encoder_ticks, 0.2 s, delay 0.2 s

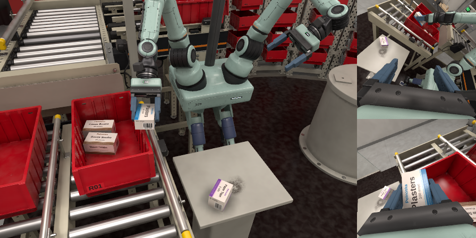R joints 37 -9 7 121 65 5 95, 367 -432 303, 74 -22 -64, -29 -96 1, 62. L joints -5 0 0 101 37 77 104, 302 67 415, -5 -83 -55, -91 -19 37, 94. Torso joints 280. Camera 1016 -523 787, -76 23 -60, 29 96 0
2471,1943,2129,3429,2787,2109,3133,62,1994,2050,2045,3192,2471,2926,3235,94,280

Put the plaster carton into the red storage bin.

2620,2096,2102,3161,2615,2409,3149,52,1994,2050,2044,3193,2471,2926,3235,94,280
